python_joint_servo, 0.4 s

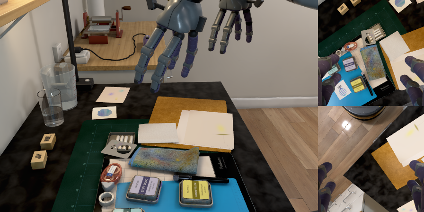R joints 91 19 -84 95 92 -96 -14, 613 68 981, 0 0 -100, 0 100 0, 151, tips 22 -87 176, 22 87 176, -22 87 176, -22 -87 176. L joints 13 96 -5 106 -95 86 -64, 553 484 1005, 23 16 -96, 21 -97 -12, 133, tips 22 78 177, 22 -74 179, -22 -74 179, -22 74 179. Torso joints 577. Camera 113 980 1267, 60 -65 -47, -74 -68 0
right.servo_j([1.594, 0.327, -1.465, 1.649, 1.602, -1.682, -0.246])
right.gripper.move(0.151)
right.move_thumb(0.022, -0.087, 0.176)
right.move_index(0.022, 0.087, 0.176)
right.move_middle(-0.022, 0.087, 0.176)
right.move_ring(-0.022, -0.087, 0.176)
left.servo_j([0.229, 1.671, -0.092, 1.848, -1.660, 1.496, -1.111])
left.gripper.move(0.133)
left.move_thumb(0.022, 0.078, 0.177)
left.move_index(0.022, -0.074, 0.179)
left.move_middle(-0.022, -0.074, 0.179)
left.move_ring(-0.022, 0.074, 0.179)
torso.move(0.577)

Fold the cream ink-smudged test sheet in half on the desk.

right.servo_j([1.595, 0.325, -1.465, 1.647, 1.602, -1.683, -0.247])
left.servo_j([0.282, 1.540, -0.160, 1.971, -1.991, 1.438, -0.813])
left.gripper.move(0.145)
left.move_thumb(0.022, 0.082, 0.176)
left.move_index(0.022, -0.083, 0.176)
left.move_middle(-0.022, -0.083, 0.176)
left.move_ring(-0.022, 0.083, 0.176)
